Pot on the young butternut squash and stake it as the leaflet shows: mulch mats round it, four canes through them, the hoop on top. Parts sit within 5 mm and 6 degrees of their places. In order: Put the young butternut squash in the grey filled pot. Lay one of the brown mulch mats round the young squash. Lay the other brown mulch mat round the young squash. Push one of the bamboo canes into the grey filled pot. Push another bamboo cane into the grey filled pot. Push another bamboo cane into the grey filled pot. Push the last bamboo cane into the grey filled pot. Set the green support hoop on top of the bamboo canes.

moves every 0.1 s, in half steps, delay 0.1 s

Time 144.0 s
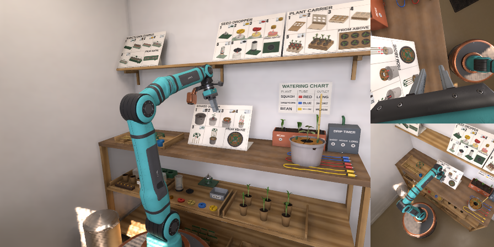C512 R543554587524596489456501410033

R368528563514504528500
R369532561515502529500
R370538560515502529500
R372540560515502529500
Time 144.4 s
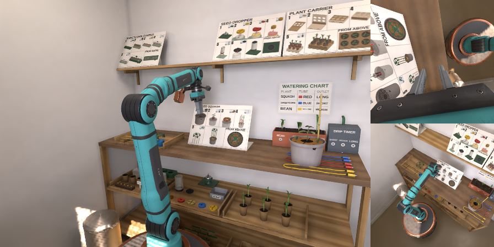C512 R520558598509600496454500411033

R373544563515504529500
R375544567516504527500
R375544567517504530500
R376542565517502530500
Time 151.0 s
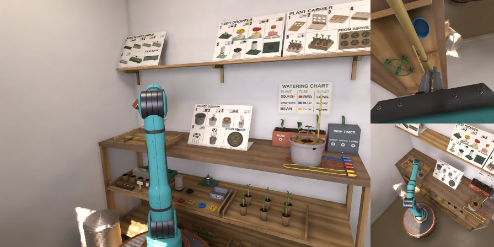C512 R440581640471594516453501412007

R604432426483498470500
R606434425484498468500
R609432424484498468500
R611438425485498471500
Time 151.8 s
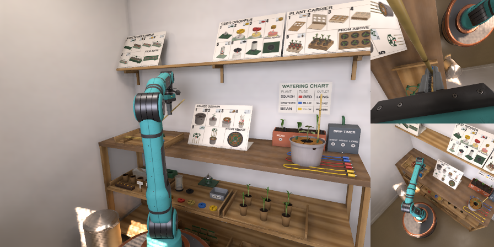C512 R478560616504600499455501411007

R622464439489496475500
R622462439489496475500
R623460442489496475500
R625460442489498475500
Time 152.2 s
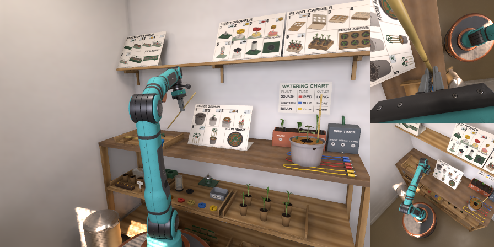C512 R499553606518598493457501410007

R627460439489498475500
R625460433489496475500
R622458430489496475500
R621456432489496475500
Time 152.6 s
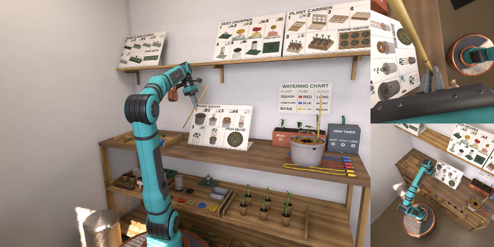C512 R521547595531594487459501409007

R622456434489498475500
R625460438489496475500
R628466441489496475500
R628468440489496475500
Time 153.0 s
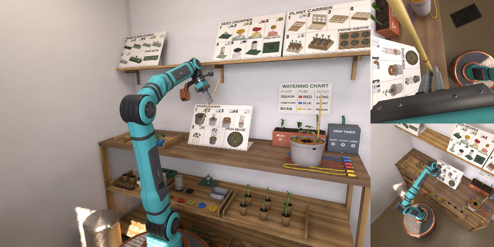C512 R542540584544588483461501408007

R628464440490498474500
R627460439490498474500
R624456440490496474500
R622454439487496475500
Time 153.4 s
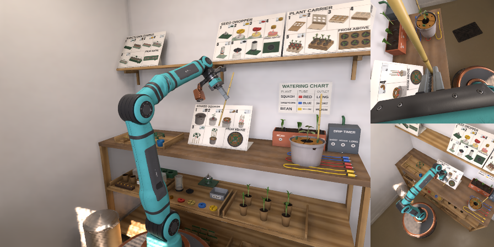C512 R564534574556580478462502407007

R619454440487496475500
R622456439489496475500
R623458437490496478500
R623468437491498481500
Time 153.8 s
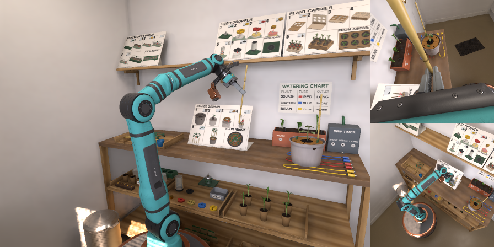C512 R585526564567570475465501407007

R622480439492498483500
R621494436495498487500
R618504433496498489500
R617514430
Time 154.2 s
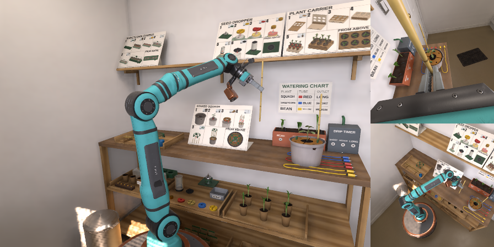C512 R606523553573563473466500406007

R616524434
R616526434
R616528434
R615522431
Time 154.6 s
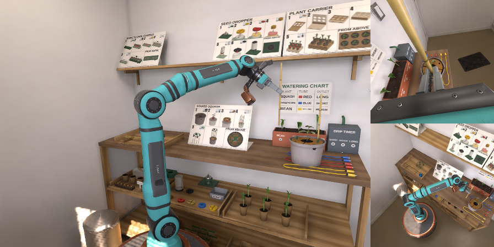C512 R627527541574561473466500406007

R614522433
R610526436
R606536440
R595544446
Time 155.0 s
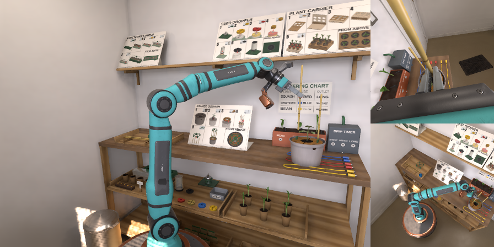C512 R647532530574562473466500406007

R581548453
R555550470
R531548485
R511536496
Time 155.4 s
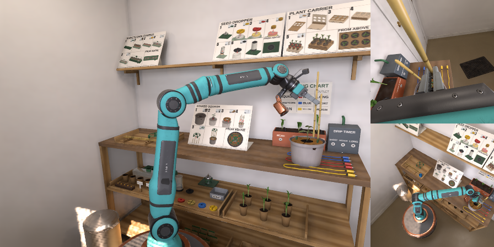C512 R660540523574561473466500406007

hold
R498502499
hold
hold
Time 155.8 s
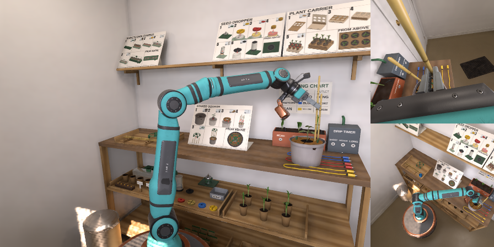C512 R661544522574561473466500406007

hold
hold
R493496501
hold
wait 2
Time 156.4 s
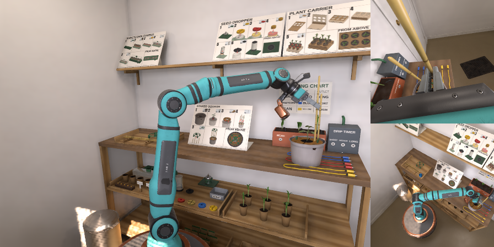C512 R661544523574561473466500406007

hold
R495496498
R490496498
R488500497
R486502496
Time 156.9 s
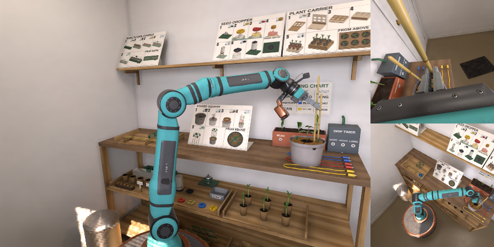C512 R660544523574561473466500406007

R491506496
R495508496
R497508497
R498506499
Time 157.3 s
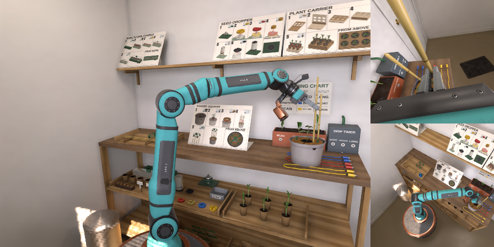C512 R659545522574561473466500406007

hold
hold
R496498498
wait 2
R498500499
R499502497
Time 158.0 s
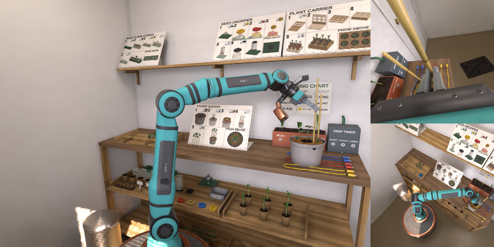C512 R659546522574561473466500406007

R499506497
R498506499
R497508501
R497508501
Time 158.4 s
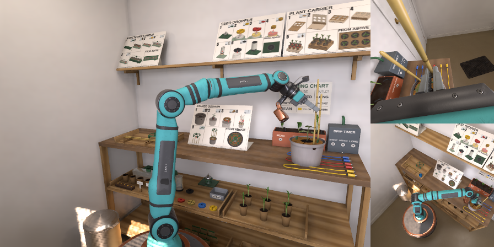C512 R660548522574561473466500406007

R497510501
R496510500
R496510500
R496510500
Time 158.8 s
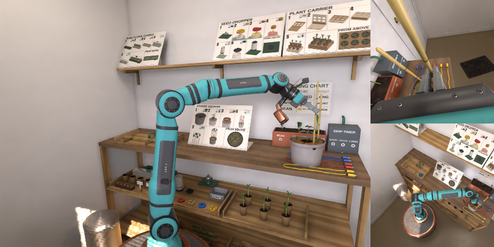C512 R660550522574561473466500406007

R496508500
hold
R496500498
hold
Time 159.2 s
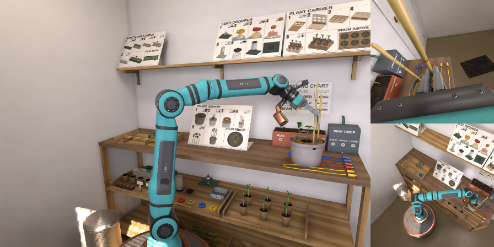C512 R660552522574561473466500406007

hold
R496500498
R496504498
R496510498
R496512498
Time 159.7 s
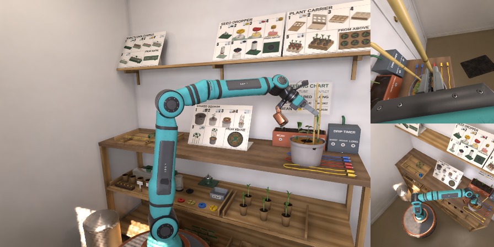C512 R660553522574561473466500406007

R496516498
R496518498
R496520498
R496518498
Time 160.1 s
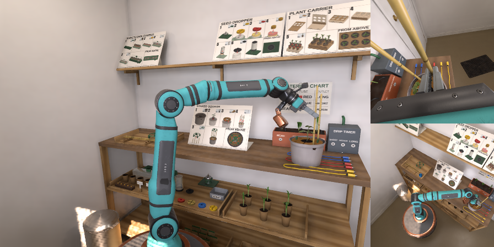C512 R660556522575561473466500406007

R496520498
R496522498
R497522497
R499520497
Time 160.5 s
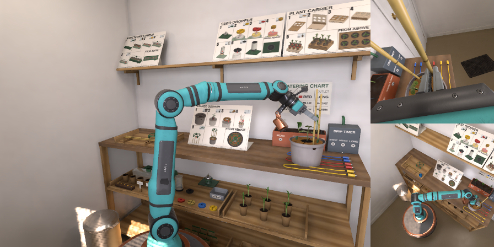C512 R660560522575561473466501406007

R499520497
R498522499
R496520498
R496516498
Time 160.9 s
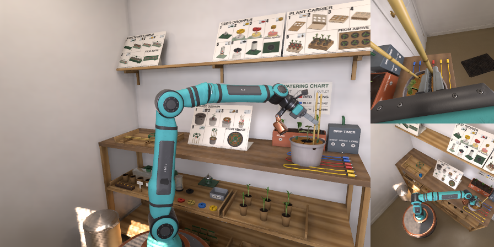C512 R660564522574561473466501406007

R497512497
R497508497
R496504498
hold
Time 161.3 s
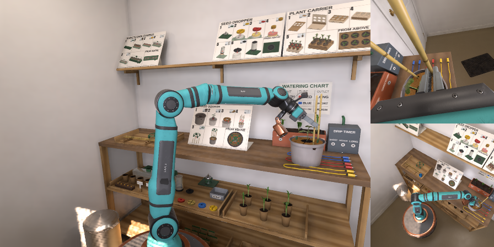C512 R660567522574561474466501406007

R496500498
hold
hold
R499500497499500502526
hold
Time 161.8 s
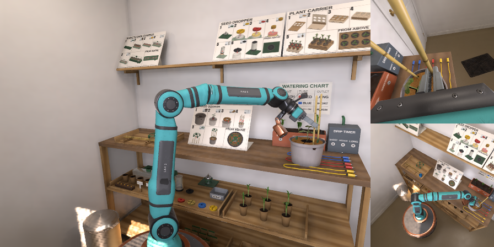C512 R660567522575561473466501406007

hold
R496496500
hold
hold
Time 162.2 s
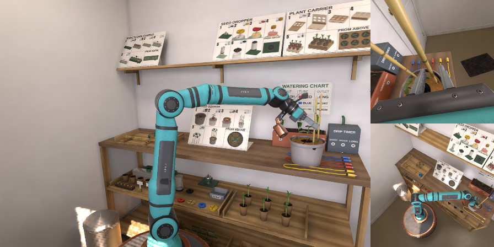C512 R660567522574562473466500406033

hold
R483484503
R467470509
R443454520
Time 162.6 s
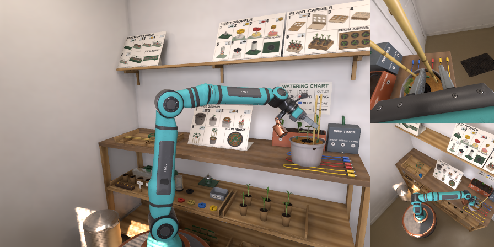C512 R659567522574562473466500406033

R423448529501502503500
R407450541502502505500
R394454551503502508500
R388464559505502509500
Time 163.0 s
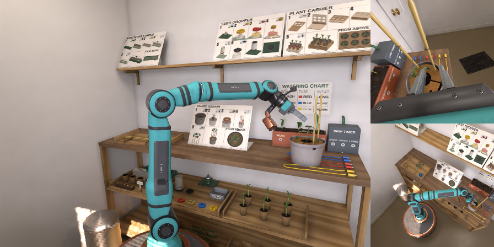C512 R646558528573563473465500406033

R385472564504502511500
R386476567505502513500
R388480568506502516500
R385482571506504516500
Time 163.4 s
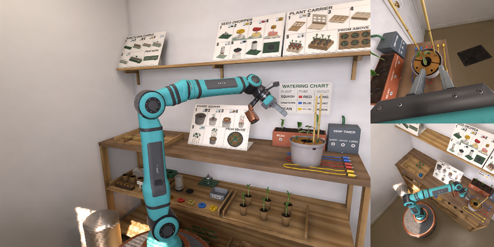C512 R626554539568568474464500407033

R379486573508504517500
R375490573509504519500
R375494568510502522500
R375498568509502524500
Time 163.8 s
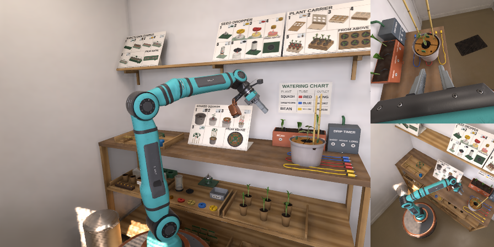C512 R606551552561576475462500408033

R375504568511502525500
R375504568511504525500
R375504567513504525500
R375504567513504525500
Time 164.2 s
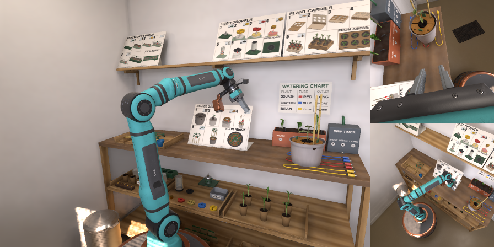C512 R584552564549584479460501408033

R375506567513504525500
R373508568513504525500
R373508568510504526500
R375506568512504527500
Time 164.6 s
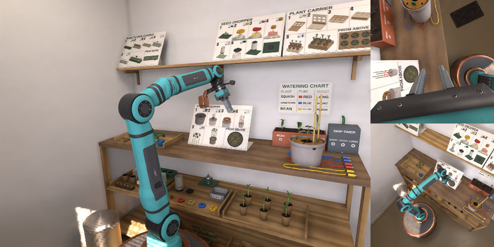C512 R562553575536592484458501409033

R378502566512502527500
R376504565513502525500
R374508564513502525500
R373514563513504525500
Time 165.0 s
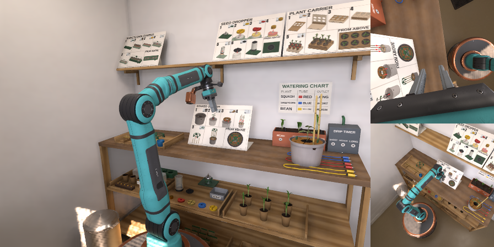C512 R541554587522597490456501410033

R374520564514504528500
R375526567514502528500
R376532571514502528500
R377538572514502526500
